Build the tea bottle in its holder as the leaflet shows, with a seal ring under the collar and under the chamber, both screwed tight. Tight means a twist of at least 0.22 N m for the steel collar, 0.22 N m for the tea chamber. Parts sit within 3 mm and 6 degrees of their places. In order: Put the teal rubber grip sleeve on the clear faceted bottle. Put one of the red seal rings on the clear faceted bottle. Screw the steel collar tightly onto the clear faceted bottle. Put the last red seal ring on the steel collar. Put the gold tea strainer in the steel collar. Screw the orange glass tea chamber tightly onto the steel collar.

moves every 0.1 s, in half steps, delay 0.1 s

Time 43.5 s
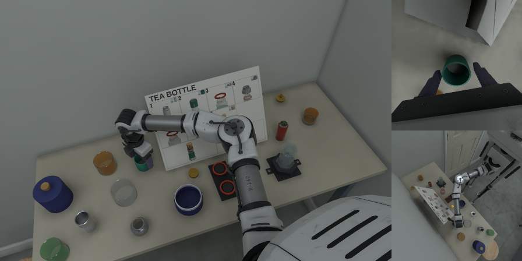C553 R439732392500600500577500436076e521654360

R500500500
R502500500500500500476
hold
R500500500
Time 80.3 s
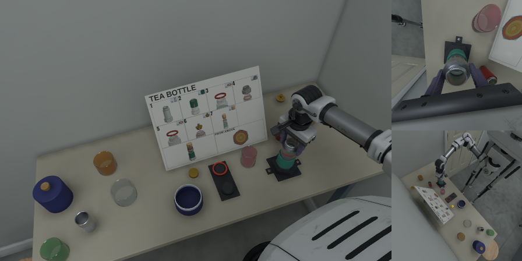C553 R570707385501600500447501585057e608633305

R498502502502616500500
R498502502502616500500
R498502502502616500500
R498500502502608500514
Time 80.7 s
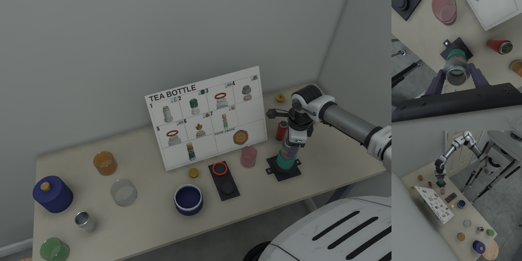C553 R570707385501600499527500596057e607629305

R500500502502570500512
hold
hold
hold
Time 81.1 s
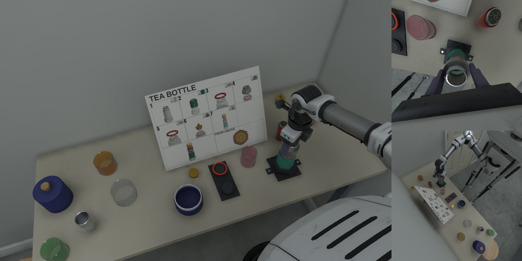C553 R570707385500600500571500570057e605625305

R500500500500500500500
hold
hold
R500502500500454500500
R500502500500408500500e512528497
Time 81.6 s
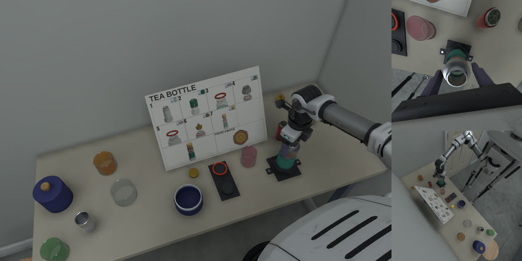C553 R570707385500600500570500572069e605625305

R500500498500386500500
R502500498500384500500
R502500500500384500500
R500500500500384500500
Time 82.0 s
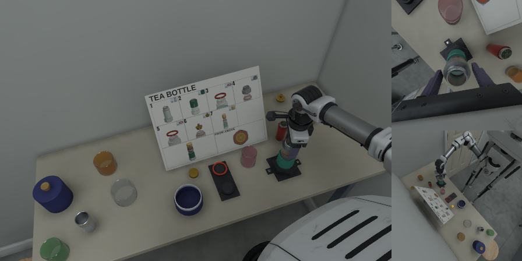C553 R570707385500600500496500600069e607630305

R500500500500384500500
R500502500500384500500
R500502500500384500500
R500500500500384500500
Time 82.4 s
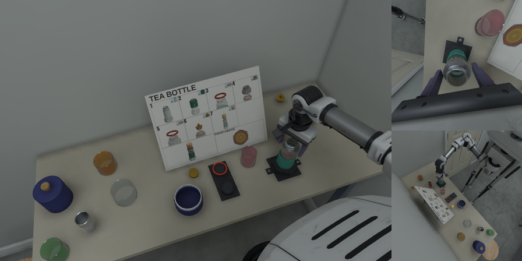C553 R570708385500600500423500564069e609635304

R500498500500384500500
R500500500500384500500
R498500502500384500500
R500500502500384500500
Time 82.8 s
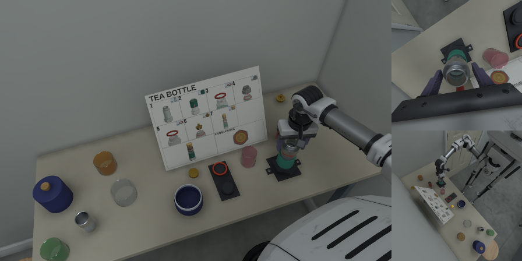C553 R570708385500600500401500486069e610638304

R500500500500384500500
R500502500500384500500
R500500500500384500500e504520500
R500500500500384500500
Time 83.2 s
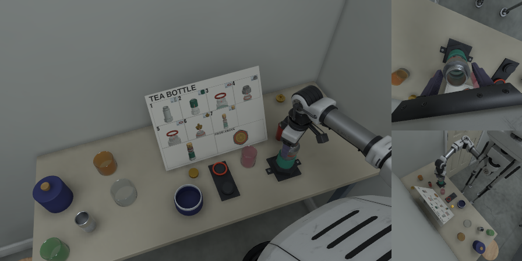C553 R570708385500600500444500417069e610641304

R500500500500384500500
R500500498500384500500
R498500500500386500500
R500500500500392500500
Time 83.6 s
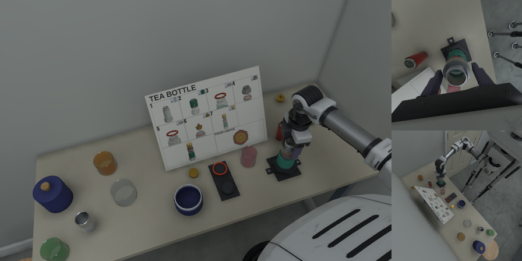C553 R570707385500600500523500403069e611645304

R500500502500430500500
R500500500500472500500
hold
R500500500500500500478
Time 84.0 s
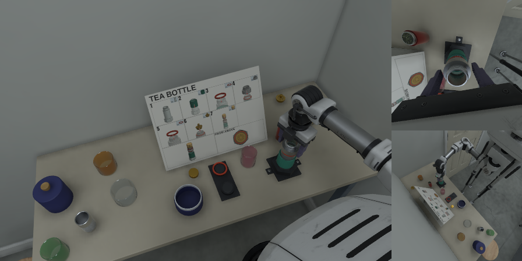C553 R570708385500600500561500420069e611646304

hold
hold
hold
hold
hold
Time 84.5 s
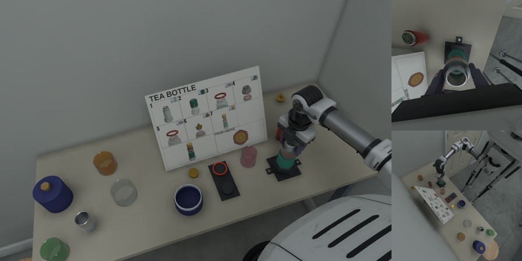C553 R570708385500600500561500421057e611646304

R500500500500508500500
R500500500500548500500
R500500500500590500500
R500500500500610500500
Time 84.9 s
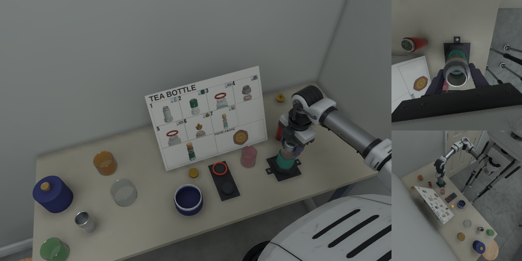C553 R570708385500600500542500409056e611646304

R500500500500614500500
R500500500500616500500e498494500
R500500498500616500500
R500500500500616500500
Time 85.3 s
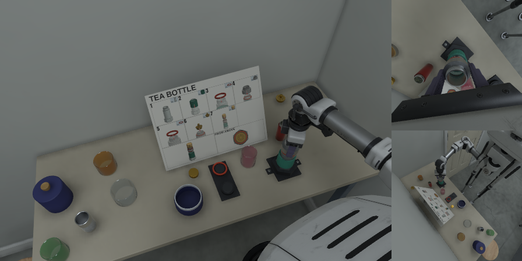C553 R570708385500600501462501408056e611643304

R500500500500616500500
R500500500500616502500
R500500500500616502500
R498500500500616502500
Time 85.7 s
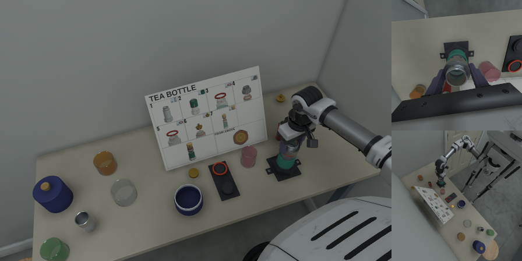C553 R570708385500600500406501466056e610641304

R498500500500616500500
R498500500500616502500e498488502
R498500500500616502500
R498500500500616502500
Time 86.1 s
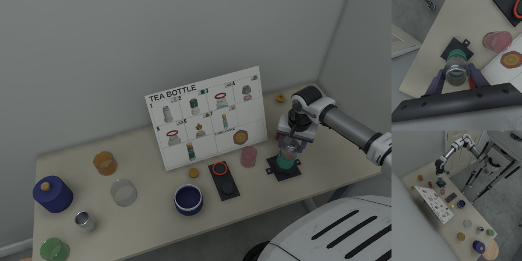C553 R570708385501600500407501538056e609637304

R498500500502616502500
R498500500502616500500
R498500502502616500500
R498500502502616502500e496486500
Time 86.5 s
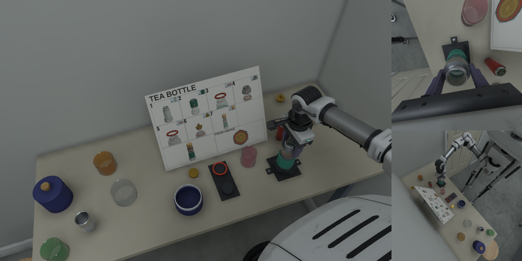C553 R570708385501600500476501597056e608633305

R500502502502616502500
R500502502502616502500
R500502502502610500514
R500502502500570500512
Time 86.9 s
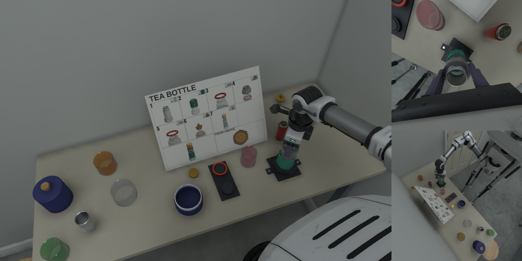C553 R570708385500600500555500583057e607629305

R500502502500528500500
hold
hold
hold
hold
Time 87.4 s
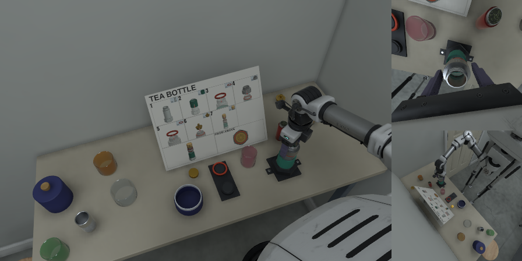C553 R570708385500600500572500570069e606627305

hold
R500500500500456500500
R500498500500414500500
R500500500500394500500
R500500498500394500500
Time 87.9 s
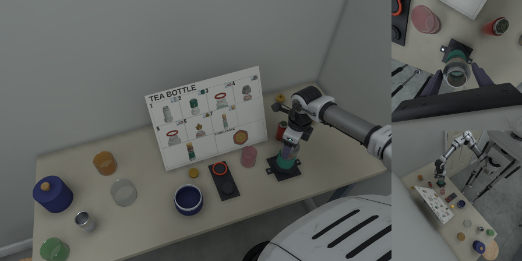C553 R570708385500600500548500588069e606628305

R500500498500394500500e510528496
R500498500500394500500
R500500500500392500500
R500500500500392500500
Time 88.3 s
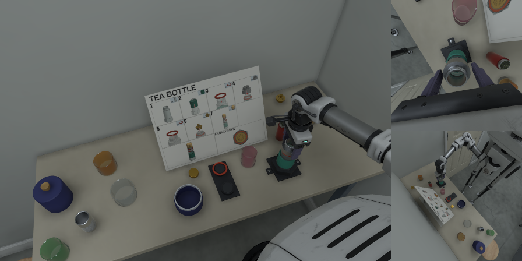C553 R570708385500600500484500599069e608633305

R500502500500394500500
R500500502502394500500
R500498500500394500500
R500500500500392500500
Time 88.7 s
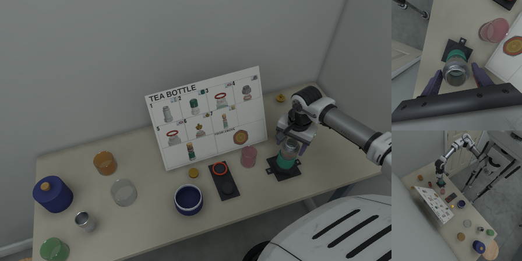C553 R570708385500600500414500551069e609637305

R500500500500392500500
R500500500500394500500
R498500500500394500500
R500500500500394500500
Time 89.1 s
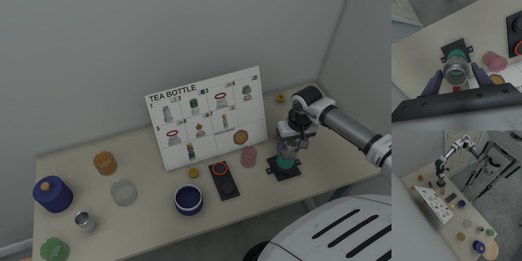C553 R570708385500600500401500486069e610640304

R500500500500392500500e504520498
R502500500500392500500
R500500500500394500500
R500500502500394500500
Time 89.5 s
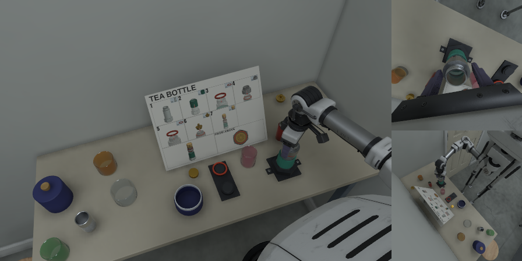C553 R570708385500600500438500421069e611643304

R498500500500394500500
R500500500500394500500
R500500500500392500500
R500500500500400500500
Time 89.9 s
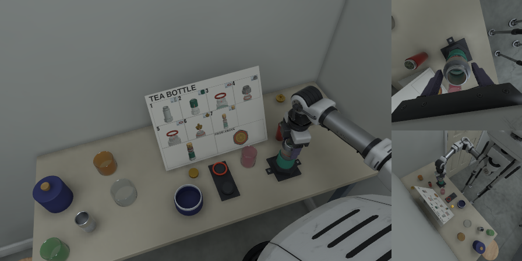C553 R570708385500600500519500402069e611645304

R500500500500436500500
hold
R500500500500496500500
R500500500500500500478
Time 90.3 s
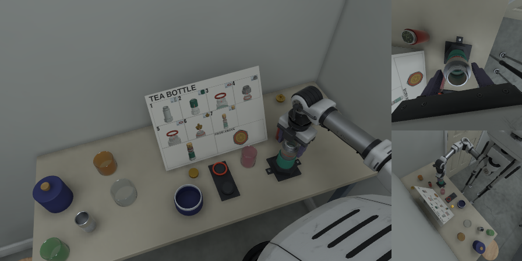C553 R570708385500600500563500422069e611646304

hold
hold
hold
hold
hold
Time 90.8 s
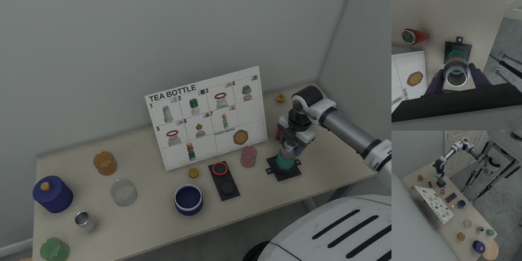C553 R570708385500600500563500422058e611646304

R500500500500508500500
R500500500500544500500
R500502500500586500500
R500502500500608500500
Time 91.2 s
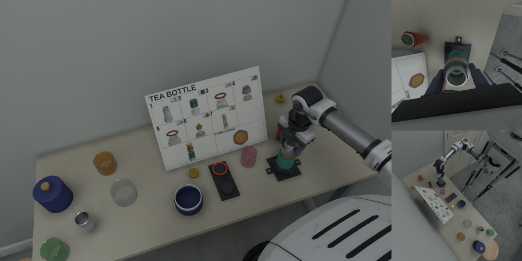C553 R570708385500600500553501415057e611646304

R500502500498612500500
R500502500498614500500e498496502
R498504500500614500500
R498504500500614500500
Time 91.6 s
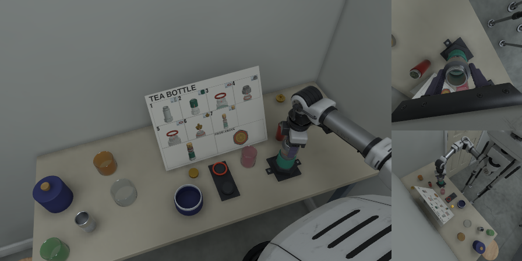C553 R570708385500600500476500403057e611644304

R498504500500612502500
R500504500500612502500
R500502500500612502500
R498504500500614502500
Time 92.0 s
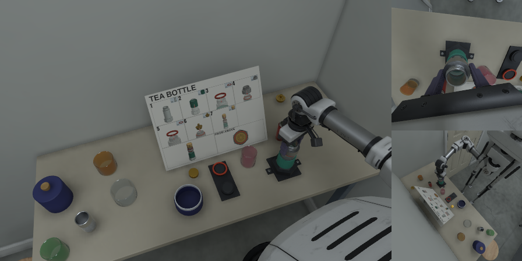C553 R570708385501600501413501450057e610641304

R498504500500614502500
R498502500500614502500
R498502502500612502500e498492502
R498502502500612502500
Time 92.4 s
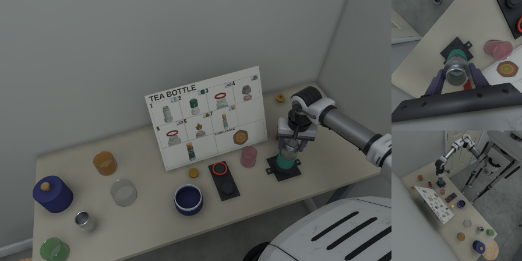C553 R570708385501600500404501529057e609638304

R498502502502612502500
R498502502502614502500
R498502502502614502500
R498502502502614502500
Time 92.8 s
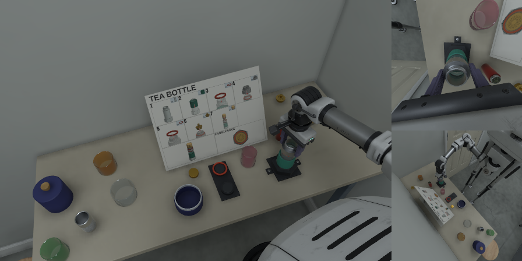C553 R570708385501600499455501589057e608635305

R498504502502608500500
R498504502502590500500
R498504500502566500500e500494498
R498504502502536500500
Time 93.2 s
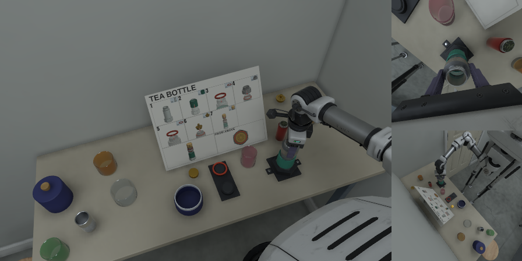C553 R570708385500600499528501596057e607630305

hold
hold
hold
R502502500500510500500
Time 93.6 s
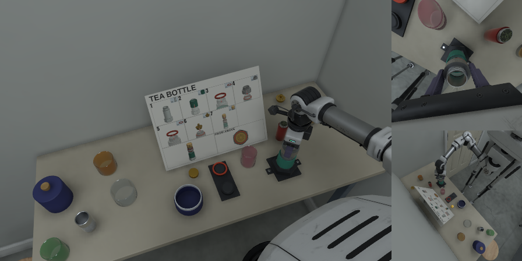C553 R570709385500600500542500591057e607630305

R502502500500514500500
R500502500500512500500
R500502500
hold
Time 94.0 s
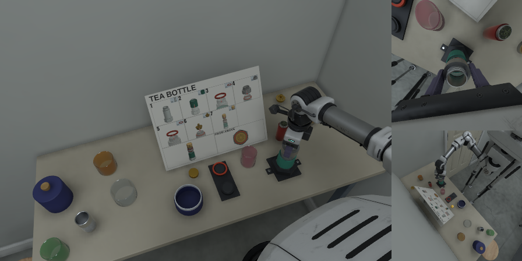C553 R570709385500600500547500588057e607630305

hold
R502502500500510500500
R502502500500516500500
R502502500500512500500
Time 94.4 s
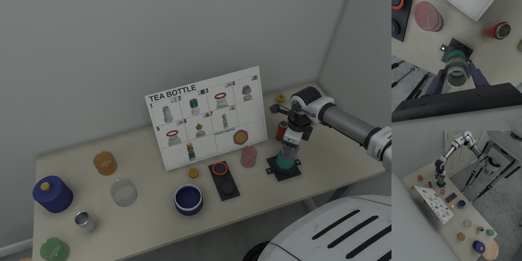C553 R570709385500600500551500586057e607630305

hold
R500500500500502500500
hold
R500500500500502500500
R500500500500510500500
R500502500500518500500
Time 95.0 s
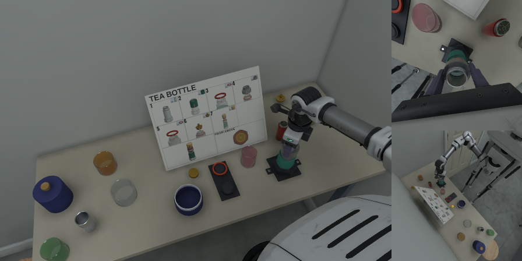C553 R570709385500600500554500584057e607629305

R500502500500516500500
hold
hold
R500500500500506500517
hold
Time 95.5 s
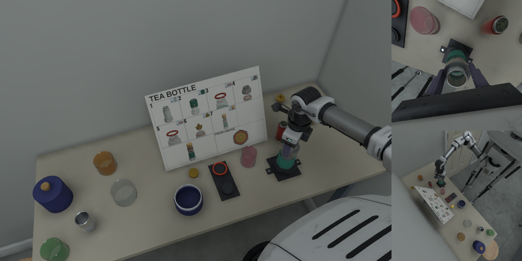C553 R570709385500600500559500581057e607629305

hold
hold
R500500500
hold
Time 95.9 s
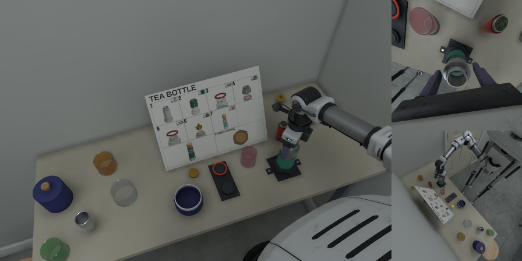C553 R570709385500600500560500580074e607629305

hold
R500480500500490500500
R500458500500476500497
R496438502500466500507
